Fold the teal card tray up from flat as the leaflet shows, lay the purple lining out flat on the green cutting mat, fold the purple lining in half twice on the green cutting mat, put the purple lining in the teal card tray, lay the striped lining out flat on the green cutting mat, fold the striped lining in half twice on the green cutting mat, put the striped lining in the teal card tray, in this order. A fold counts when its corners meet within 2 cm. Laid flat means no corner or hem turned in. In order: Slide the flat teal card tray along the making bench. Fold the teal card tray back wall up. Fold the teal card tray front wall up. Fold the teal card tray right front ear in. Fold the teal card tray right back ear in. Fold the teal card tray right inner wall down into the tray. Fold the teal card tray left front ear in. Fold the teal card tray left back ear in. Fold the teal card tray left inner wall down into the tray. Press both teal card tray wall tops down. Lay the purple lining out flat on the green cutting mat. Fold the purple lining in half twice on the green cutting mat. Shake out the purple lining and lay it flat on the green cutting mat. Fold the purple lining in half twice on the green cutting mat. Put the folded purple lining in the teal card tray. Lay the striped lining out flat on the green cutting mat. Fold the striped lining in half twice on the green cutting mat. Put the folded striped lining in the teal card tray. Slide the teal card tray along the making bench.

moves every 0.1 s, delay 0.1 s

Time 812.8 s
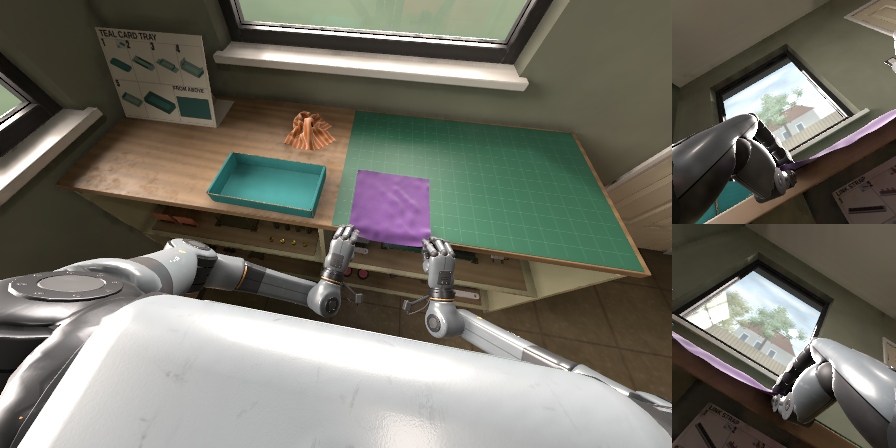C560 R569654321500533594506406533000t517530622i523545623m506548625r487548620e611599223 L515654329533533588494594467000t517469622i523454623m506451625r487453621e427609287 E510560

hold
Lt500496499
Lt500494499i500502499m500504498
Lt501493498
Lt501492498i500503499
Lt501491498m500505497
Lt501490498i500503499
Li500504498
hold
Lt501490497
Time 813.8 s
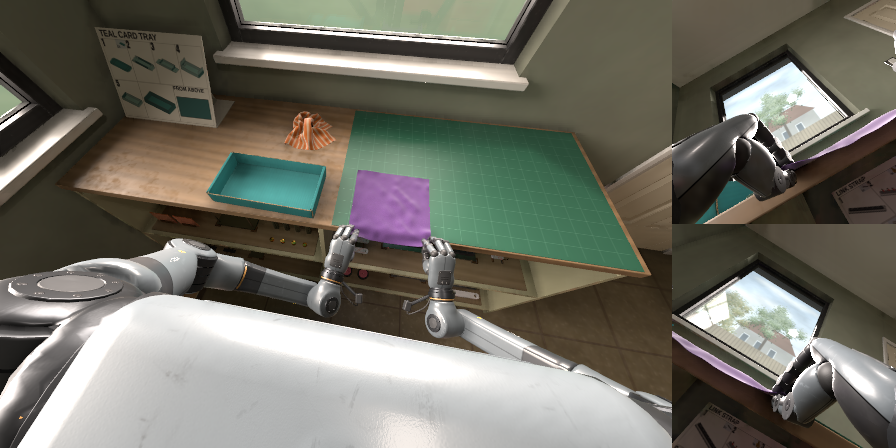C560 R569654321500533594506406533000t517530622i523545623m506547625r487548620e611599223 L515654329533533588494594467000t517468623i523454623m506451626r487454620e427609287 E510560

hold
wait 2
R501497501499500500500 L501495501499500500500t501492498
R501492502498500500500 L501490502498500500500e495495506
R501488504496500501500 L501487504496499500500
R500486505494500501500 L502486504494499501500
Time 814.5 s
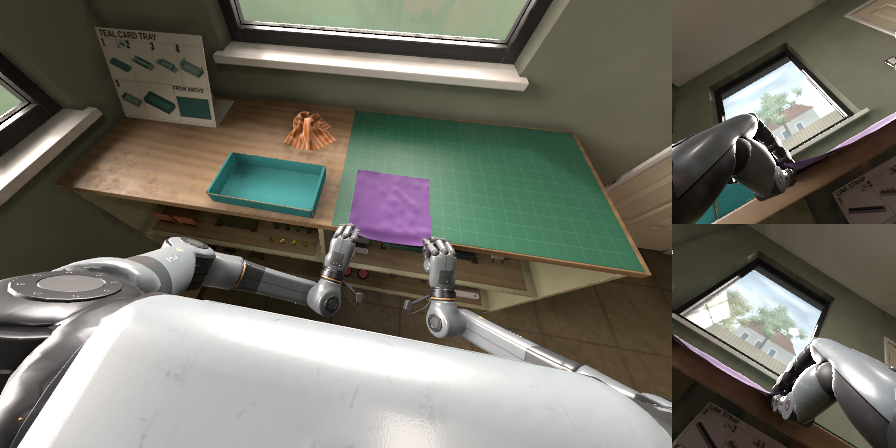C560 R569653321500535594506406535000t517531622i523545623m506544623r487548620e612598223 L515652330533535588494594465000t517468623i523454623m506452625r487454620e425608288 E510560

R501485507492500501500t501504499i500497499 L501486506492500502500
R501486508490500502500 L501486508490500502500t500493498
R501487509489500502500 L502487510489500501500
R501488509489500502500 L502488510489500501500
R501488510490500502500 L502488510489500502500i500505498
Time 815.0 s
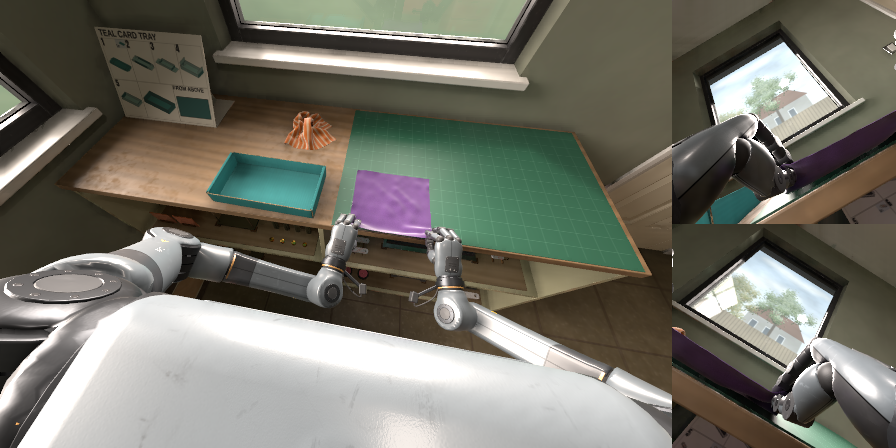C560 R569646324499550587509414549000t517531622i523544623m506544623r487548620e618590221 L516645333531549581492587450000t517467623i523454623m506455624r487454620e420603290 E510560

R502488510490500502500 L502489510489500502500e493489508
R502488512489500502500 L502489512490500502500
R502490513489500501500e507487505 L502490513490500502500
R502490513490500501500 L502491513489500502500
R502491513489500502500 L502491513489500502500
